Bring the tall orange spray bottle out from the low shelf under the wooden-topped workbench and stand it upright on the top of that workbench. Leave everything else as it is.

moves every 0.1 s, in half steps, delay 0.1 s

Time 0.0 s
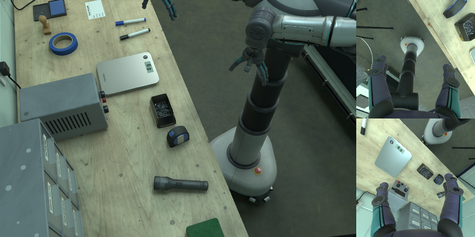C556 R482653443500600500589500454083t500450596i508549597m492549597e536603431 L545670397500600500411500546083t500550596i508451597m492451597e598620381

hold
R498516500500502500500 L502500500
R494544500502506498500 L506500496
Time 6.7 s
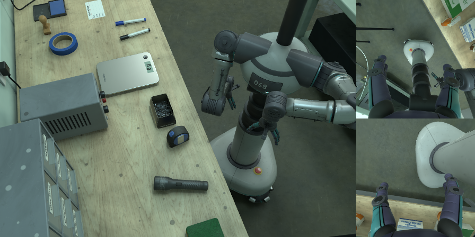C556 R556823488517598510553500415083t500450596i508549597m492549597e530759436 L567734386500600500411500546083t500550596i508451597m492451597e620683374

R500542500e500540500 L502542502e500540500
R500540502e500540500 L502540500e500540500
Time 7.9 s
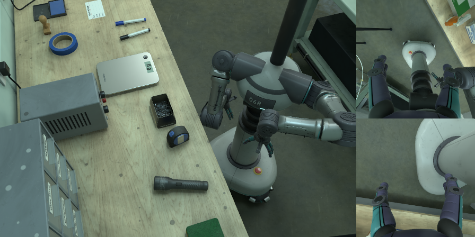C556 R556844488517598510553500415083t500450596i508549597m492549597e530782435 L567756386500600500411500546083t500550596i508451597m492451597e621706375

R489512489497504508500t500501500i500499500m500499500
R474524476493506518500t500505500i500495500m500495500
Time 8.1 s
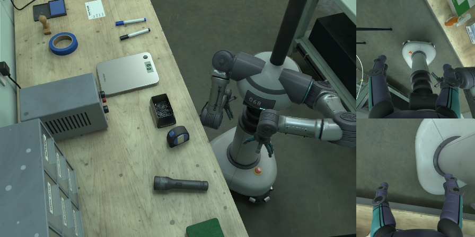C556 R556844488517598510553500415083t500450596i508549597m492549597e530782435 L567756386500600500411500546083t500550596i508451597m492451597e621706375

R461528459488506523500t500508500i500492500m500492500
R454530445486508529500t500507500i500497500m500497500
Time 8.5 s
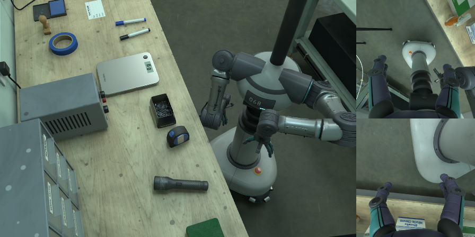C556 R547850479500600502548502412073t500457596i508542597m492542597e530780433 L567756386500600500411500546083t500550596i508451597m492451597e621706375

R447512420488508531500t500499499i500497499m500497499
R449506416488508531500t500500499i500500499m500500499
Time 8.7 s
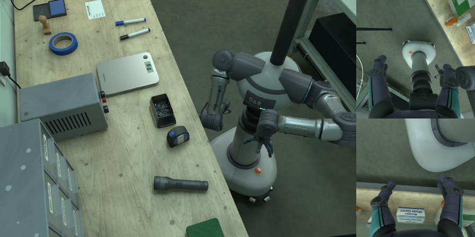C556 R541853471488599497545503411066t500462598i508539598m492539598e529778431 L567756386500600500411500546083t500550596i508451597m492451597e621706375

R450500414488508529500t500520500i500486501m500486501
R452494413488508527500t500499500i500499500m500499500e486466475
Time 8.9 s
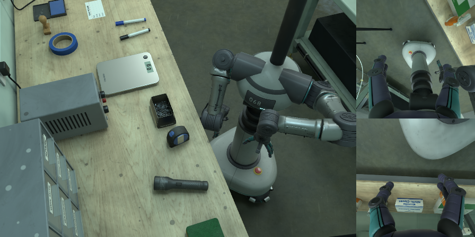C556 R535853461476597493541504409068t500460596i508539597m492539597e530774427 L567756386500600500411500546083t500550596i508451597m492451597e621706375

R454490411488508525500t500503500i500497500m500497500e477466480
R454488411488506523500t500492499i500505499m500505499e489466477
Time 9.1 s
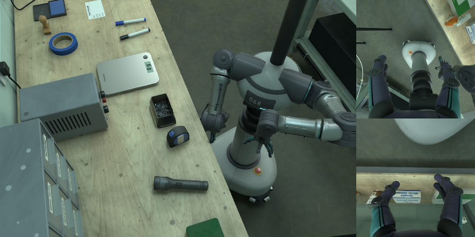C556 R529853451465593490538504408053t500469597i508533598m492533598e529770424 L567756386500600500411500546083t500550596i508451597m492451597e621706375

R456484409490506523500e502466476
R458482409491506521500t500496499e501466480
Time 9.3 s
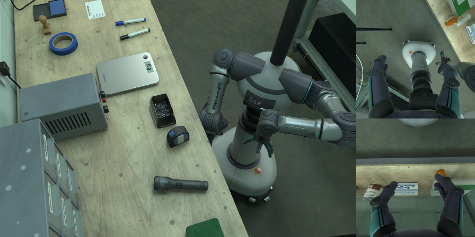C556 R524851441457589487535503406059t500465597i508535597m492535597e527766421 L567756386500600500411500546083t500550596i508451597m492451597e621706375

R458480411491506521500e487472489
R460478411491506521500i500501500m500501500e491474489
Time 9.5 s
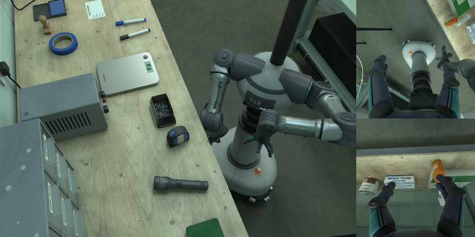C556 R519849431449585485533503405064t500462597i508537597m492537597e527762419 L567756386500600500411500546083t500550596i508451597m492451597e621706375

R460474411491504519500e501476488
R462474411493504518500
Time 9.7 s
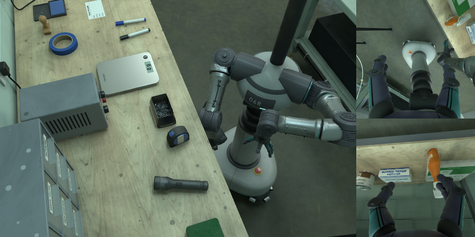C556 R514847421442580484530502405065t500461596i508538597m492538597e526760418 L567756386500600500411500546083t500550596i508451597m492451597e621706375

R465476420493504516500
R473478430493504514500
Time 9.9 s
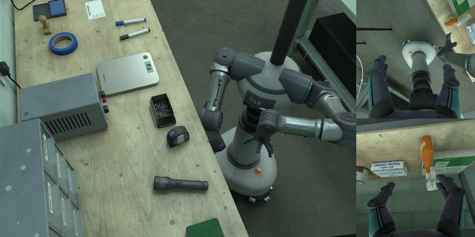C556 R510844411436575482528501404066t500461596i508538597m492538597e526757417 L567756386500600500411500546083t500550596i508451597m492451597e621706375

R479482449495502512500
R486488465497502508500
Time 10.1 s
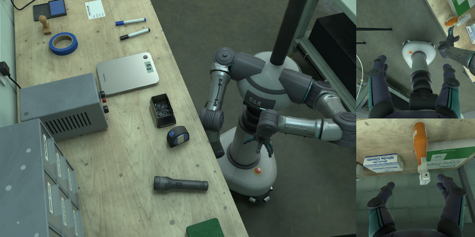C556 R507841403432571481527500404066t500461596i508538597m492538597e527756416 L567756386500600500411500546083t500550596i508451597m492451597e621706375

R493494482
R498498496
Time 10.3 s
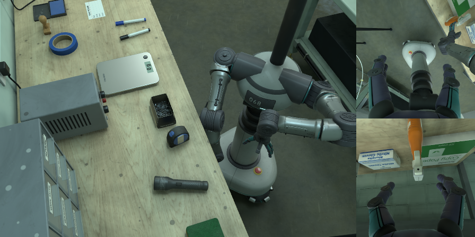C556 R505840399430569481526500403066t500461596i508538597m492538597e528756416 L567756386500600500411500546083t500550596i508451597m492451597e621706375

hold
hold
R488518503
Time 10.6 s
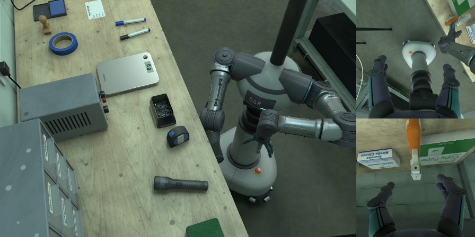C556 R505839398430568481526500403066t500461596i508538597m492538597e528756416 L567756386500600500411500546083t500550596i508451597m492451597e621706375

R476538502500498500500t500502500i500499500m500499500
R464544498500496500500t500505500i500495500m500495500
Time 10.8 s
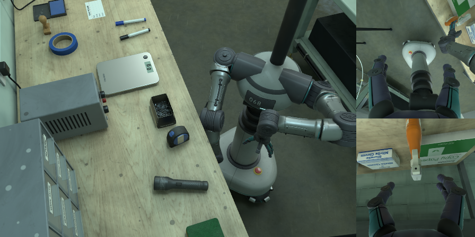C556 R504841399430568481526500403066t500461596i508538597m492538597e527757417 L567756386500600500411500546083t500550596i508451597m492451597e621706375

R454542493500496500500t500505500i500492500m500492500
R451526487500496500500i500495500m500495500
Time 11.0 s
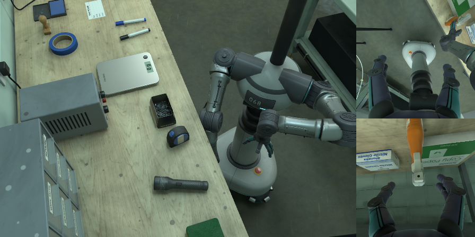C556 R500846398430568480527500404062t500463596i508537597m492537597e526763420 L567756386500600500411500546083t500550596i508451597m492451597e621706375

R451508483500496498500i500495500m500495500
R459500483t500501500i500496500m500496500
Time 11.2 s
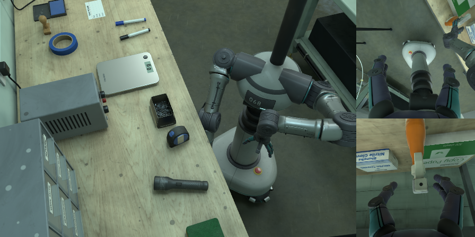C556 R494849397430568480528500404055t500466596i508532597m492532597e525767423 L567756386500600500411500546083t500550596i508451597m492451597e621706375

R469498488t500502500i500497500m500497500
R478498493t500504500
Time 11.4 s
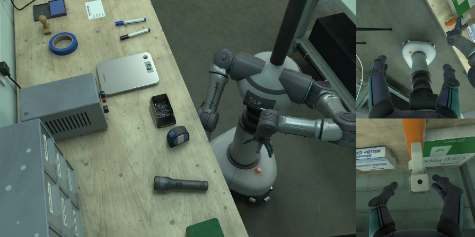C556 R489849395431569479529500404052t500466596i508530597m492530597e523768424 L567756386500600500411500546083t500550596i508451597m492451597e621706375

R486498495t500504500
R492498497t500510499i500491499m500491499
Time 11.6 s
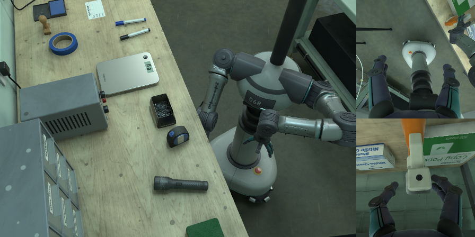C556 R487849394431569479529500404050t500468596i508529597m492529597e522769425 L567756386500600500411500546083t500550596i508451597m492451597e621706375

R498500500t500499500i500499500m500499500
Rt500503500i500498500m500498500
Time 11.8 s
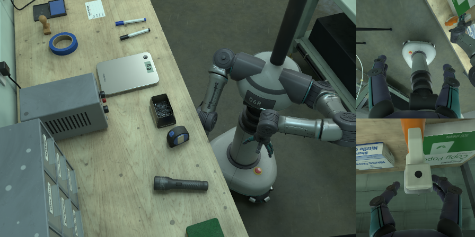C556 R486849394431569479529500404044t500472596i508527597m492527597e522769426 L567756386500600500411500546083t500550596i508451597m492451597e621706375

Ri500499500m500499500
Rt500505500i500495500m500495500
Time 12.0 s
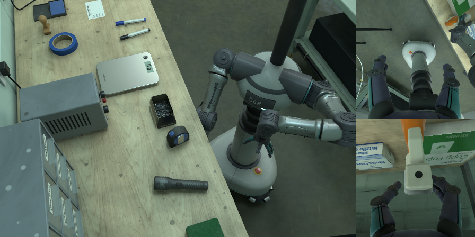C556 R486849394431569479529500404042t500472596i508525597m492525597e522769426 L567756386500600500411500546083t500550596i508451597m492451597e621706375

Rt500505500i500495500m500495500
Rt500505500i500495500m500495500
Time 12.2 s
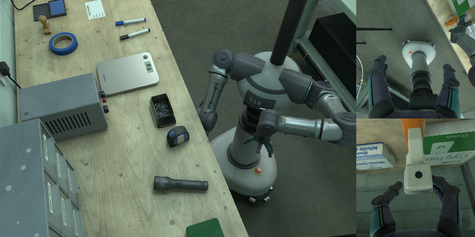C556 R486849394431569479529500404038t500474596i508524597m492524597e522769426 L567756386500600500411500546083t500550596i508451597m492451597e621706375

Rt500505500i500495500m500495500
Rt500505500i500495500m500495500
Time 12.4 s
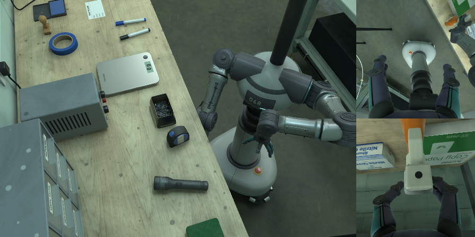C556 R486849394431569479529500404032t500477596i508521597m492521597e522769426 L567756386500600500411500546083t500550596i508451597m492451597e621706375

Rt500505500i500495500m500495500
Rt500505500i500495500m500495500
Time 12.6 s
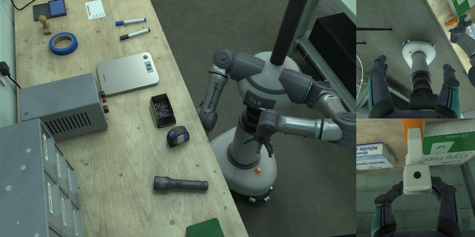C556 R486849394431569479529500404026t500480596i508518597m492518597e522769426 L567756386500600500411500546083t500550596i508451597m492451597e621706375

Rt500505500i500495500m500495500
Rt500508497i500494498m500494498
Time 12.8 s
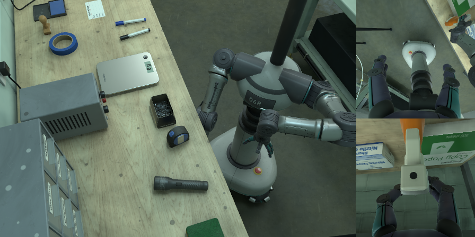C556 R486849394431569479529500404021t500483597i508516597m492515597e522769426 L567756386500600500411500546083t500550596i508451597m492451597e621706375

Rt500523488i500482492m500482492
Rt500533475i500472484m500473484
Rt500534471i500470481m500470481
Ri500469481
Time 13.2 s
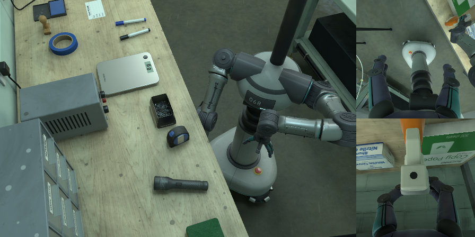C556 R486849394431569479529500404018t500485595i508515596m492514596e522769426 L567756386500600500411500546083t500550596i508451597m492451597e621706375

Rm500470481
R500498500t500533473
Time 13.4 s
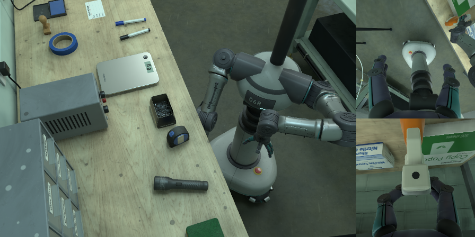C556 R486849394431569479529500404017t500486595i508515596m492514596e522769426 L567756386500600500411500546083t500550596i508451597m492451597e621706375

hold
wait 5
R502488500
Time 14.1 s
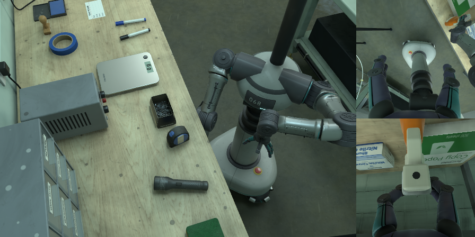C556 R486849394431569479529500404017t500486595i508515596m492514596e522770426 L567756386500600500411500546083t500550596i508451597m492451597e621706375

R506480498500504500500
R512480497500514500500
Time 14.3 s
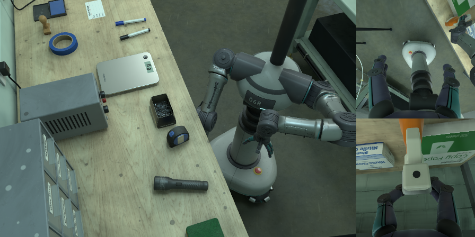C556 R486848394431569479529500404017t500486595i508515596m492514596e522768425 L567756386500600500411500546083t500550596i508451597m492451597e621706375

R520482497500520500500
R528484500500526502500
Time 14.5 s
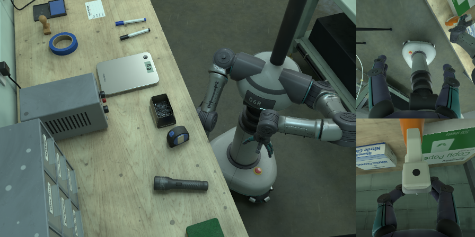C556 R488846393430569484523500403017t500486595i508515596m492514596e522766423 L567756386500600500411500546083t500550596i508451597m492451597e621706375

R534488502500530502500
R540494509500534500500
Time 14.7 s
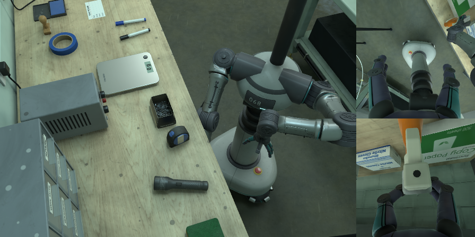C556 R491845394428569491512500401017t500486595i508515596m492514596e523766422 L567756386500600500411500546083t500550596i508451597m492451597e621706375

R545496517500538500500
R548498525500538500500
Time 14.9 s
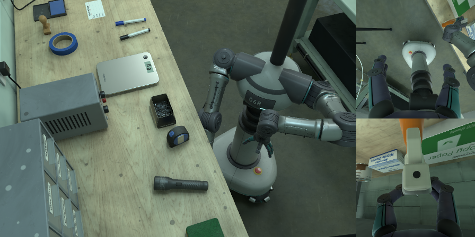C556 R496845395427569501499500400017t500486595i508515596m492514596e526766422 L567756386500600500411500546083t500550596i508451597m492451597e621706375

R552498532500538500500
R557500544500538500500
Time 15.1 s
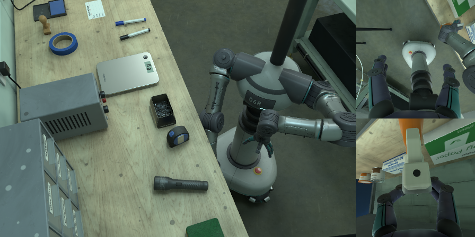C556 R501845398429569512484500401017t500486595i508515596m492514596e528767422 L567756386500600500411500546083t500550596i508451597m492451597e621706375

R561500554500536500500
R564498566500536500500
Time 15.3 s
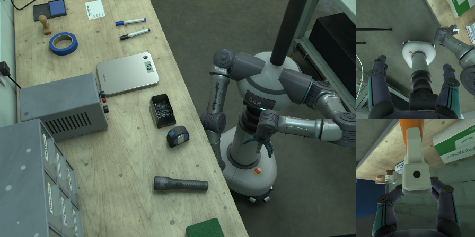C556 R508845404431569522470500405017t500486595i508515596m492514596e530768422 L567756386500600500411500546083t500550596i508451597m492451597e621706375

R565498575500534500500
R559496574500528500500
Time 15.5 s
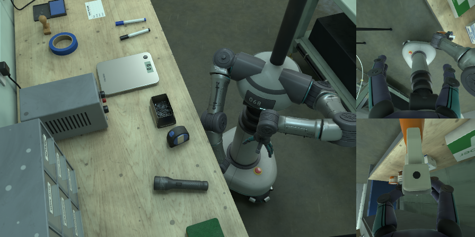C556 R515845412435569531457500410017t500486595i508515596m492514596e530766421 L567756386500600500411500546083t500550596i508451597m492451597e621706375

R551496570500522500500
R538496557500516500500t500532474i500469480m500469480
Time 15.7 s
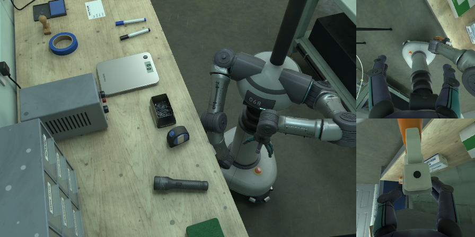C556 R521845420438569537448500414017t500486595i508515596m492514596e530765420 L567756386500600500411500546083t500550596i508451597m492451597e621706375

R527496540500512500500
R515496521
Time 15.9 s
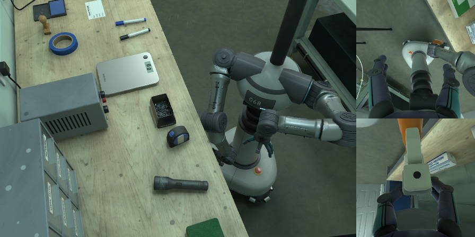C556 R525845426440569541444500417017t500486595i508515596m492514596e530765420 L567756386500600500411500546083t500550596i508451597m492451597e621706375

hold
hold
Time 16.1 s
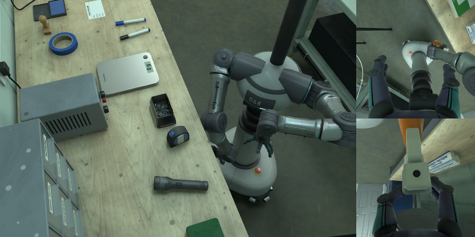C556 R526845428441569542442500418017t500486595i508515596m492514596e530765420 L567756386500600500411500546083t500550596i508451597m492451597e621706375

hold
hold
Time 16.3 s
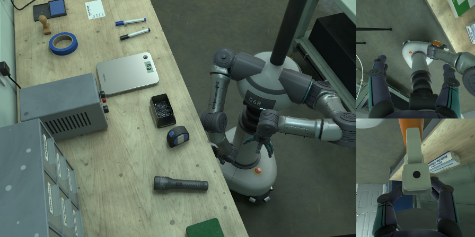C556 R526845428441569542442500418017t500486595i508515596m492514596e530765420 L567756386500600500411500546083t500550596i508451597m492451597e621706375

hold
R500500498
